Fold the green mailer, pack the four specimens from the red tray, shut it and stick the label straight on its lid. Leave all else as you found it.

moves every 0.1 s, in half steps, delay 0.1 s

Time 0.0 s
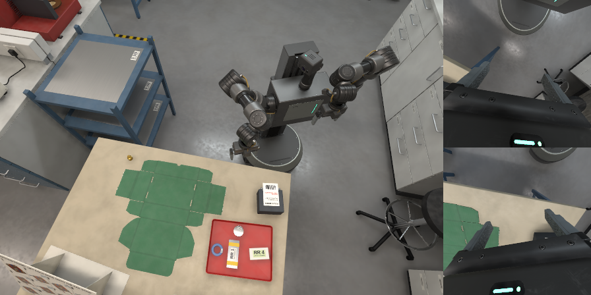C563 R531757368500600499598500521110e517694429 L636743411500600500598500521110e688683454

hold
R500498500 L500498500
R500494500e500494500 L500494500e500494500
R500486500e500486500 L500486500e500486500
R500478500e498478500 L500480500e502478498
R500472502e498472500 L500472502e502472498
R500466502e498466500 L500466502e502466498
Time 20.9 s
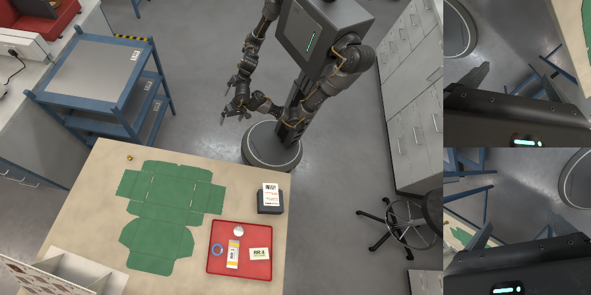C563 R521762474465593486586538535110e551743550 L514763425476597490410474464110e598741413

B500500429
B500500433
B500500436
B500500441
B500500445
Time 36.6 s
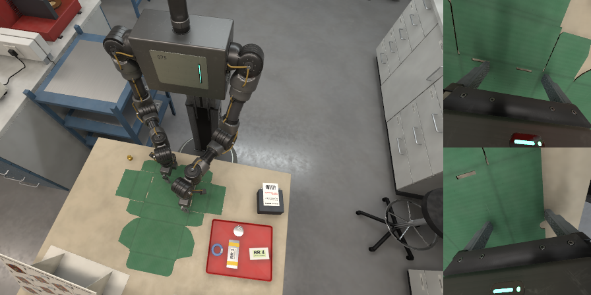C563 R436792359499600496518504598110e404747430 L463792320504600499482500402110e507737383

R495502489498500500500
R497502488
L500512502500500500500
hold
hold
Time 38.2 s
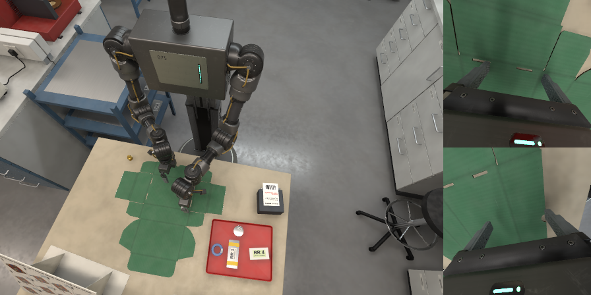C563 R435784356497599485517516597110e395746428 L463792320504600499483500402110e507738383

hold
R500500498
hold
hold
R499510506506500499482
R497520512510498499500
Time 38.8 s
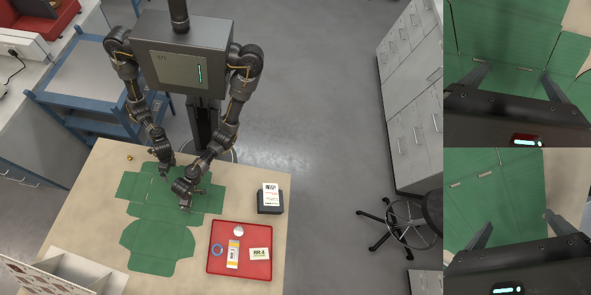C563 R435783356497598483517518597110e395746428 L463792320504600499483500402110e507738383

R496526517514498496500
R496526517514498496500
R496526517514498498500
R498524514512498499500
R499520508508498499500
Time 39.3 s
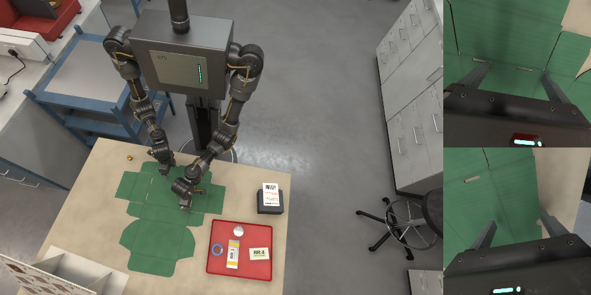C563 R434788360499600493516507598092e400747432 L463792320504600499483500402110e507738383

R498514502504500500500
R498512498
R500510498
R500508498
R500508498
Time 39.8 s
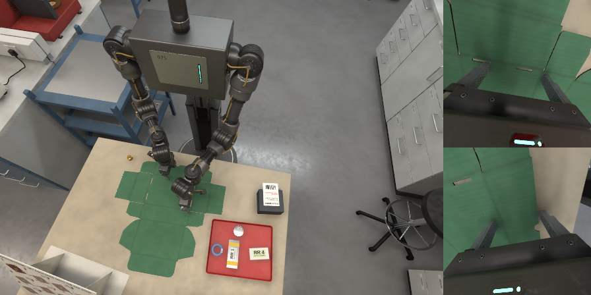C563 R434792361499600497516503599092e402747433 L463792320504600499483500402110e507738383

hold
hold
R500504500500500500488
hold
hold
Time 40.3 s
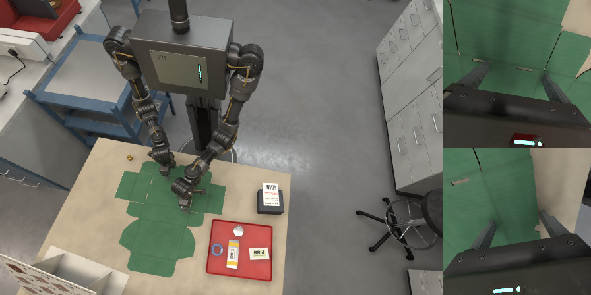C563 R434792361500600497516503599088e402747432 L463792320504600499483500402110e507737383

R500506498
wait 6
R500508496
R500510496502500500500
R500512496
R500514496504500500500
hold
hold
R500514496504500500495
hold
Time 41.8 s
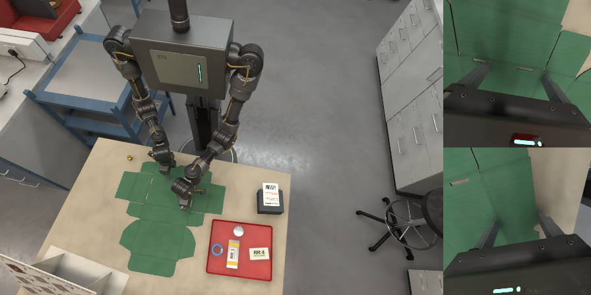C563 R434792361499600497516503599080e402747433 L463792320504600499482500402109e507737383

hold
R499516494504500500506
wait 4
R501514494
hold
hold
hold
R501514494508500497500
R501512494512500497500
R501510494516500496500
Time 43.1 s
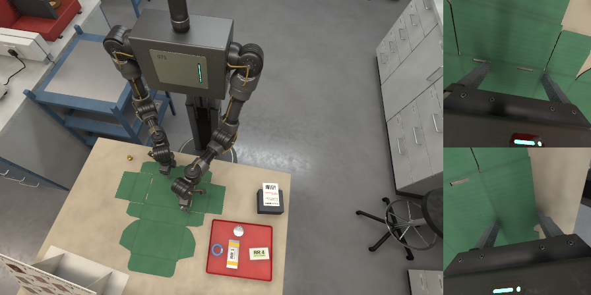C563 R434792361499600498516502599080e403747432 L463792320504600499482500402109e507737383

R501508494518500496500
R501508494518500496500
R499508492518500498500
R499508492518500498500
R499508492518500496500
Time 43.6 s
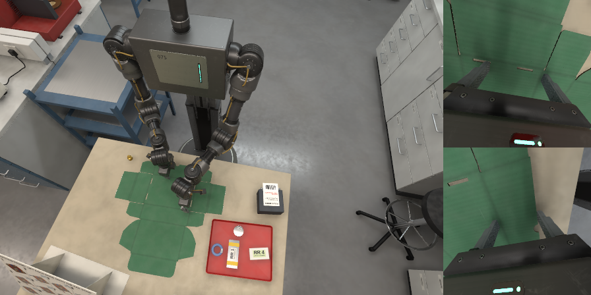C563 R434791361501600509515491598080e408747428 L463792320504600499482500402109e507737383

R499510494514500496500
hold
R499514494
hold
hold
R501512494508500499500 L500514500
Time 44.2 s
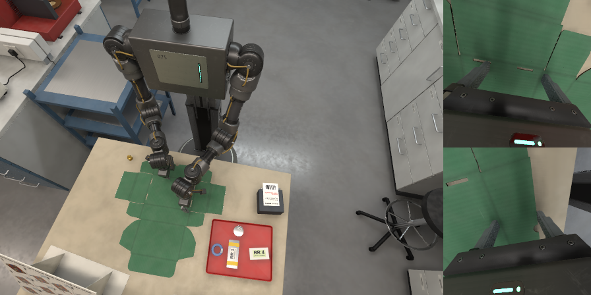C563 R434791361502599515515485598080e410746426 L463792320504600499482500402109e507737383

R501508494512500497500 L500518500
R501502494
R499496492506500499500
R499488490500500500500
R498480486494500501500
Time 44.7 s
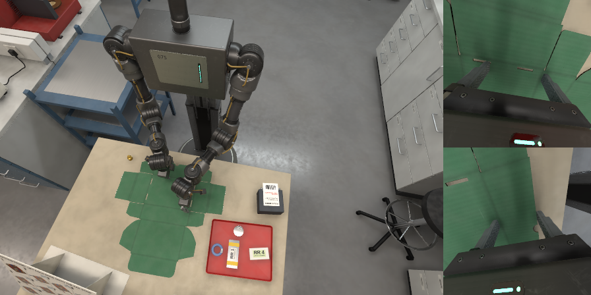C563 R434789361503598519515481597076e411746424 L463792320504600499483500402109e507738383

R498474486490500501500
R496474486488500501500
R496472482486500502500
R497470478486500502500
R497470474486500502500
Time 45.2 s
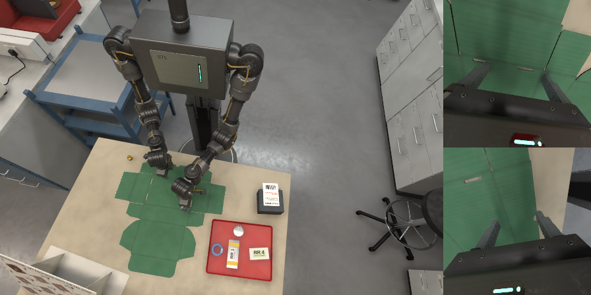C563 R433783357501600509515491598076e409746424 L463792320503600499483500402109e507737383

R493472471486500502500
R492474467488500501500
R492476463490500503500
R493480459490500503500
R493484459490500501500
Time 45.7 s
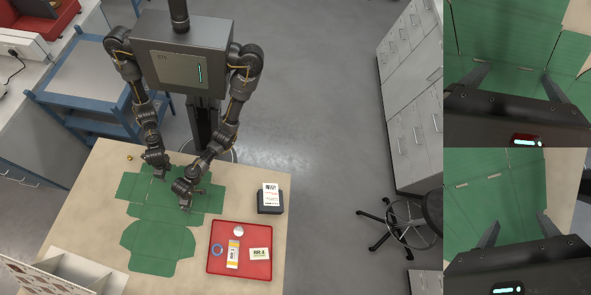C563 R432775350499600498515502599076e406745420 L463792320504600499483500402109e507737383

R493490459492500501500
R493496461494500501500
R493500461494500501500
R494502464
R495502476
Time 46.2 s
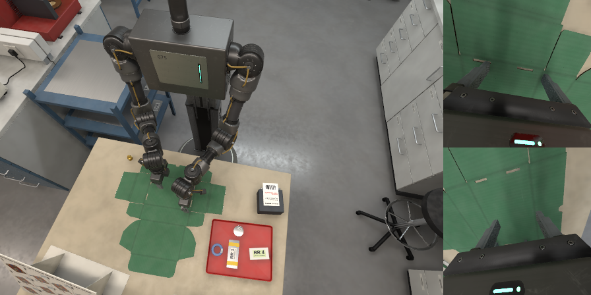C563 R431773341499600492515508599076e406743414 L463792320504600499483500402109e507737383

hold
hold
hold
R504520520500500500534
R511536541502500500500
R512544555504500500500
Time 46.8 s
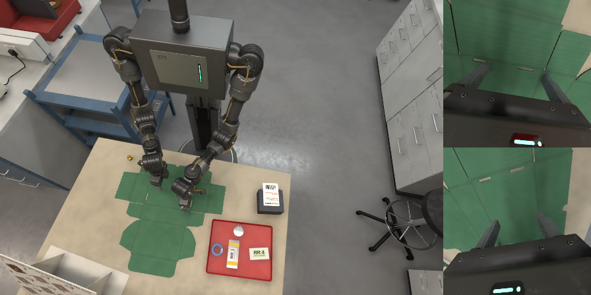C563 R431774340499600491515509598076e406743414 L463792320504600499483500402109e507737383

R514540555
R514542555504500500500
R512542549504498500500
R508538535
R503530522504500498500
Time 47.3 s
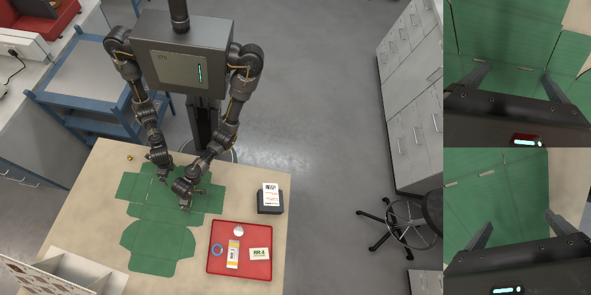C563 R434785354499600494515506599110e404746426 L463792320504600499483500402109e507737383

R500526514
R499524512504500500500
R501520508
R500514502
R500510498
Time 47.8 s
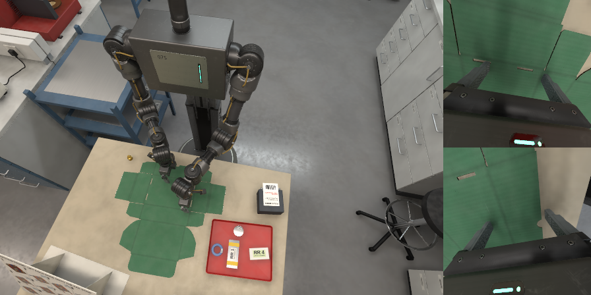C563 R435791359499600496514504599110e404747431 L463792320504600499483500402109e507737383

R500510498
hold
R500504498
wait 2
R500504498500500500497
hold
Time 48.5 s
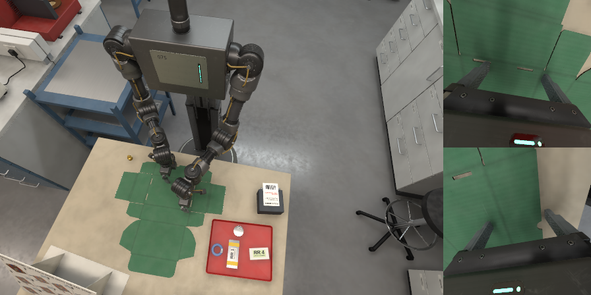C563 R435792359499600497514503599110e404747431 L463792320504600499483500402110e507737383

hold
R500502496498500500497
hold
R500502496498502500497
hold
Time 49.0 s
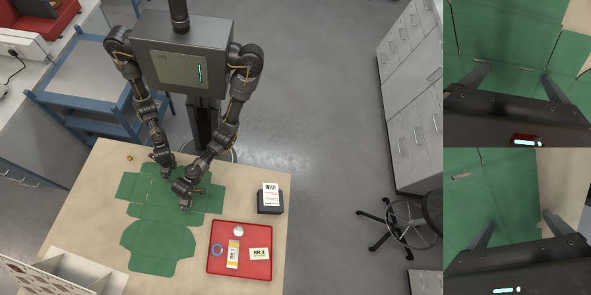C563 R435792359499600497514503599104e404747431 L463792320504600499483500402110e507737383

R498502496500500500497
hold
R500504496500500500497
hold
R500502496500500500497
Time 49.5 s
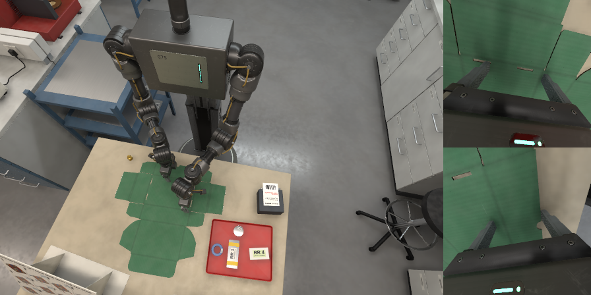C563 R435792359499600497514503599095e404747431 L463792320503600499483500402110e507737383

hold
R499502494498500500497
hold
R499502492498500500497
hold
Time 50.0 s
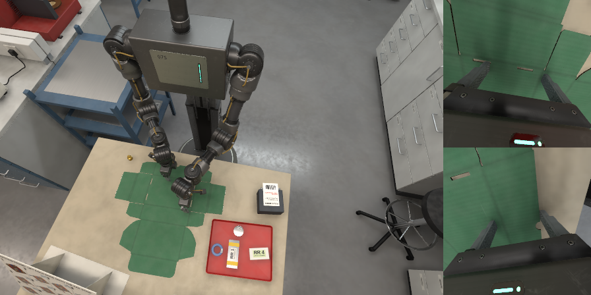C563 R435792360499600497514503599091e404747431 L463792320504600499483500402110e507737383

hold
R499502490498502498497
hold
R499502490
hold
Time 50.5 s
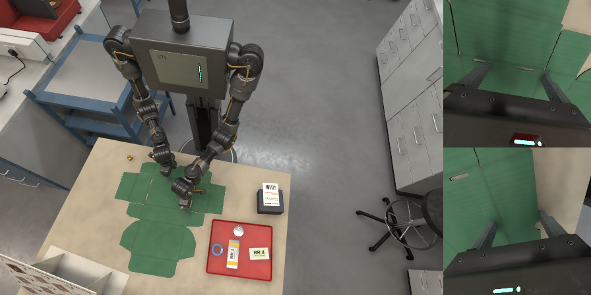C563 R435792360500600497514503599087e404747432 L463792320504600499483500402110e507737383

R499502490498500500500
hold
hold
hold
L502518502
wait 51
R499500490500502500500
R499496490502502500500
R499494490506500499500
R501490490508500497497
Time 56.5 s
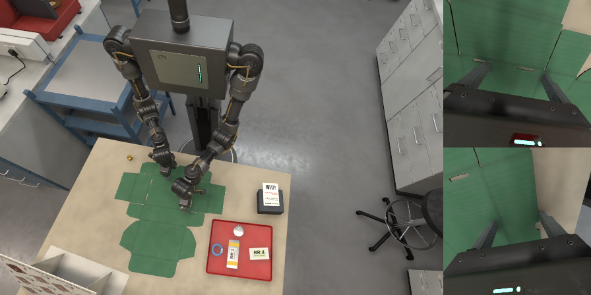C563 R435792360499600499514501599087e405747431 L463792320503600499483500401110e507737383

R501486488508500497496
R501482488508502497508
R500480486506502499497e505496475
R499480490506500499500e500496480
R497478490
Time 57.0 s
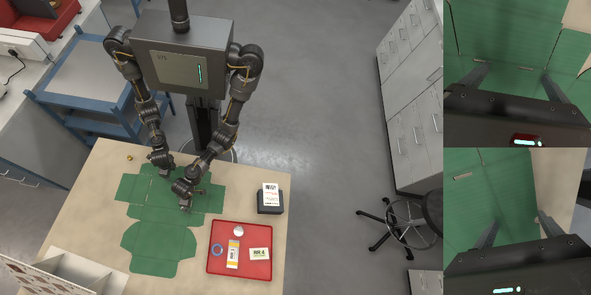C563 R435788358501600506514494599085e408746427 L463792320503600499483500401109e507737383

R499478490
R500476486498502500497
R500476482496500500500
R498474480496500500497
R495474478496500500500
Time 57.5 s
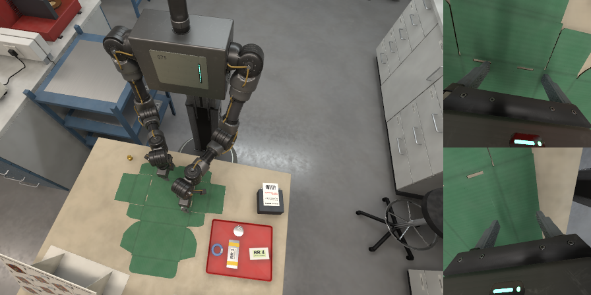C563 R435782355501600505514495599075e408746423 L463792320503600499483500401109e507737383

R495474474494500501497
R495476474492500501500
R496486482494500501497
hold
R500500496500500500497
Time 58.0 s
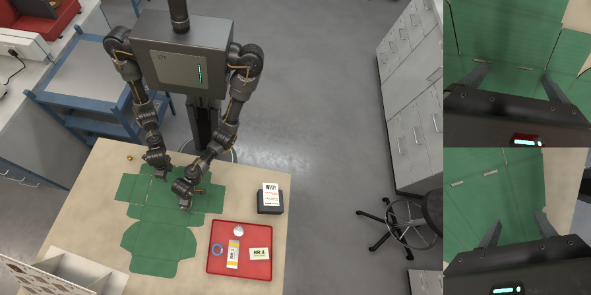C563 R434777350500600500514500599069e407745420 L463792320503600499483500401109e507737383

hold
R500500498500500500497
R500502498
R500502498500500500497
hold
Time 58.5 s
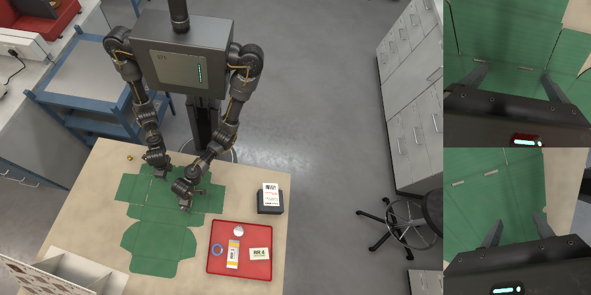C563 R434777350500600499514500599060e407745419 L463792320503600499483500401109e507737383

R500502498500500500497
hold
R500500498500500500497
hold
R500500498502500500497
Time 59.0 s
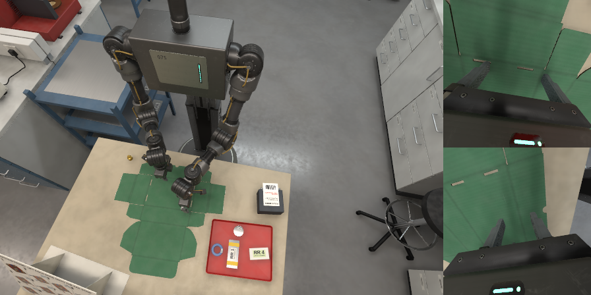C563 R434777350500600499514501599054e407745420 L463792320503600499483500401109e507737383

hold
R500502496500500500497
hold
R498502498500500500497
hold
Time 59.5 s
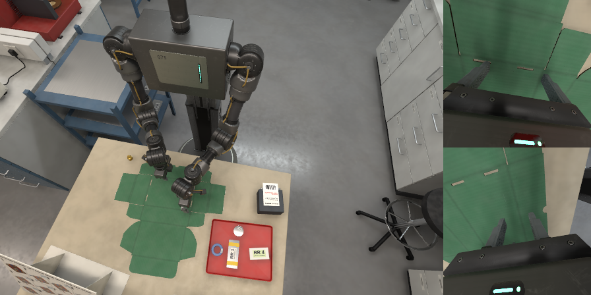C563 R434777350500600500514500599045e407745419 L463792320503600499483500401109e507737383

R500500498500500500497
hold
R500502498500500500497
hold
R500502498500500500497
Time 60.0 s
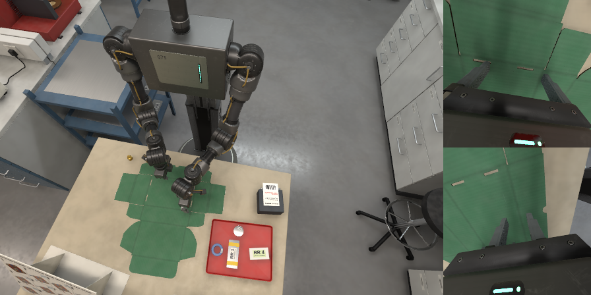C563 R434777350500600499514501599039e407745419 L463792320503600499483500401109e507737383

hold
R500500498502500500497
hold
R500500498500500500497
hold
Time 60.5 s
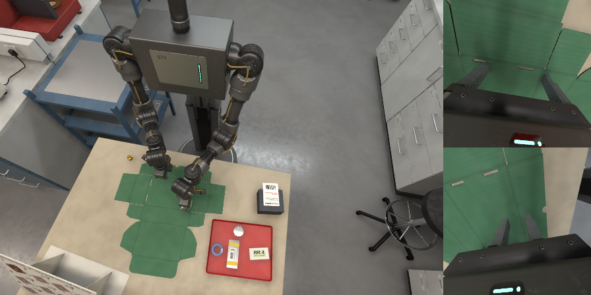C563 R434777350500600500514500599030e407745419 L463792320503600499483500401109e507737383

R498502498500500500497
hold
R500502498500500500497
hold
R500500498500500500497
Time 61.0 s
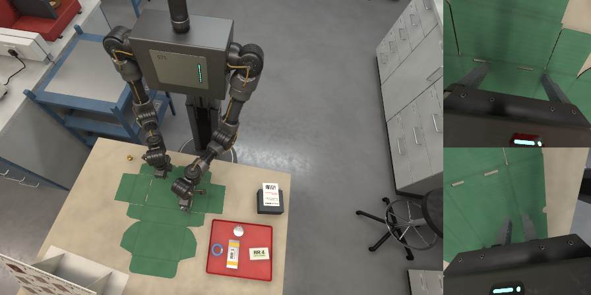C563 R434777350500600499514500599024e407745419 L463792320503600499483500401109e507737383

hold
R500502496500500500497
hold
R500502498502500500497
R500500498
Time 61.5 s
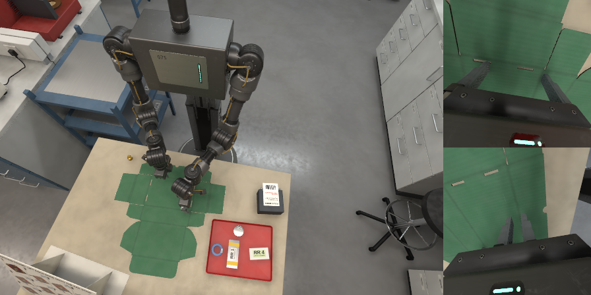C563 R434777350500600499514501599015e407745419 L463792320503600499483500401109e507737383

R500500498500500500497
hold
R500502498500500500497
hold
R500502498500500500497
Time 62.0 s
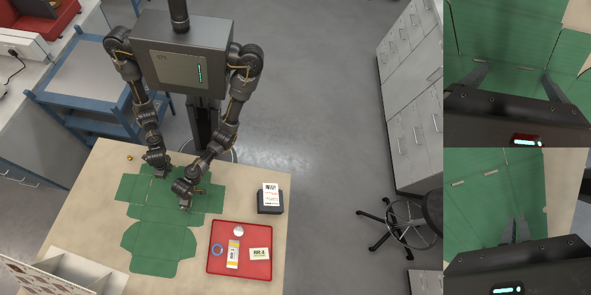C563 R434777350500600500514500599008e407745419 L463792320503600499483500401109e507737383

hold
hold
R495508505500500500540
R491514509500498500540
R491518513498498500540
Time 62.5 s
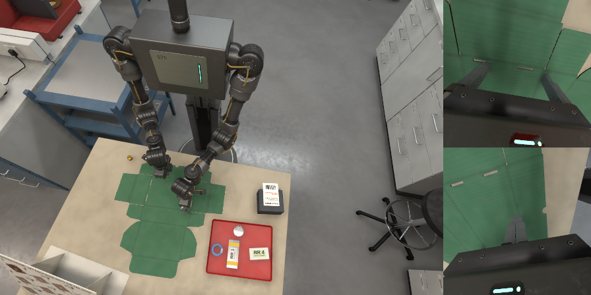C563 R433777351500600499514501599000e406745420 L463792320503600499483500401109e507737383

R492520515498498500540
R492520515498498500540
R489520513498498500540
R493524509498498500540
R497526506500500500540
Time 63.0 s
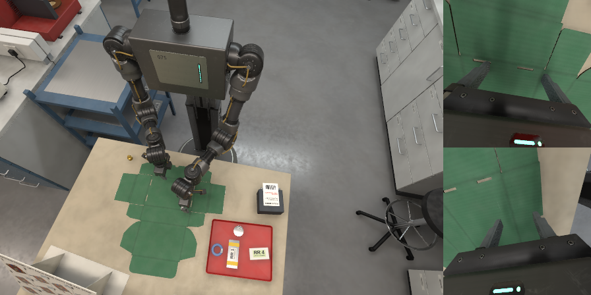C563 R431782355500600497513503599071e404746426 L463792320503600499483500401109e507737383

R501528506500500500532
R501528508
R501528508
R501526506
R500522502
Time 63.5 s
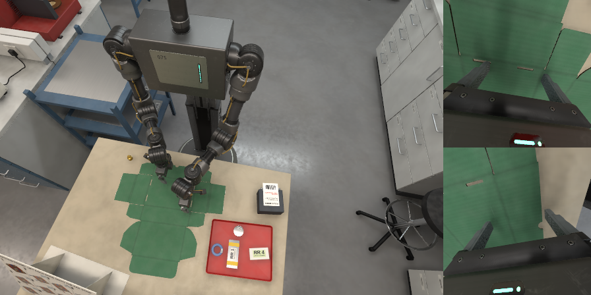C563 R431789357500600497512503599110e404747430 L463792320503600499483500401109e507737383

R500518502
R500514500
R500512498
R500508498
hold
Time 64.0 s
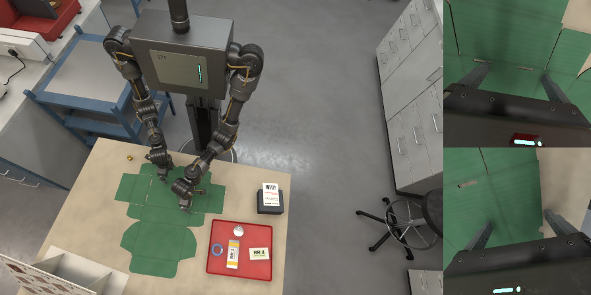C563 R431792358500600497512503599110e404747431 L463792320503600499483500401109e507737383

hold
R500504498500500500487
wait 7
R500506496
R499508494
R499512494502500500500
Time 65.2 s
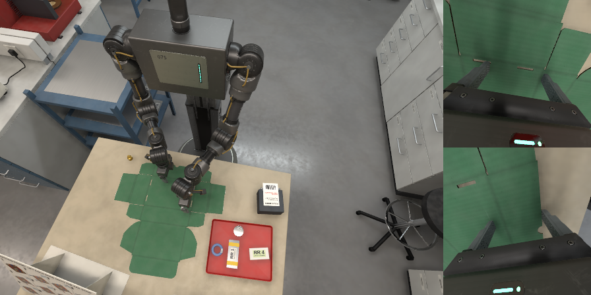C563 R431792358500600497512503599098e404747431 L463792320503600499483500401109e507737383

R499514494
R501516494
hold
hold
R499516494502500500495
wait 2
R499516492502500500505
R499516492
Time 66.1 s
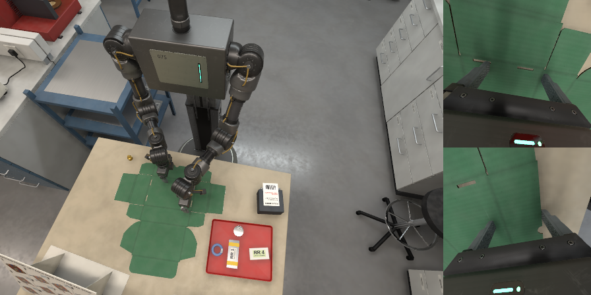C563 R431792358499600497512503599097e404747431 L463792320503600499483500401109e507737383

hold
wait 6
R499514490508502499500
R501512492512500499500
R501510492516500498500
R501508490516502498500
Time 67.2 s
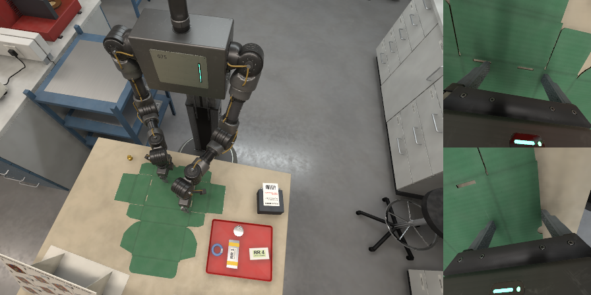C563 R431792358500600500512500599096e405747430 L463792320503600499483500401109e507737383

R499508490518502496500
R499508490518502496500
R499508492520502498500
R499508492518502498500
R499508492516502498500
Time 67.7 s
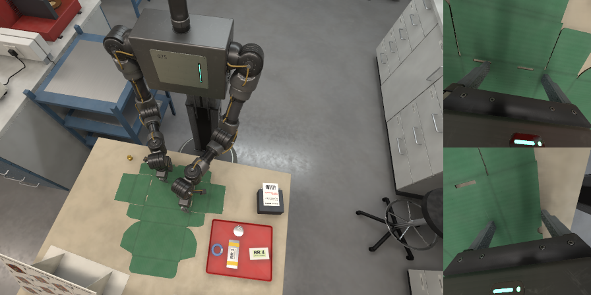C563 R431791358501599512512488599096e409746426 L463792320503600499483500401109e507737383

R499510492514502498500
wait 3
R499514492506502499504
hold
R499516492
R499518492
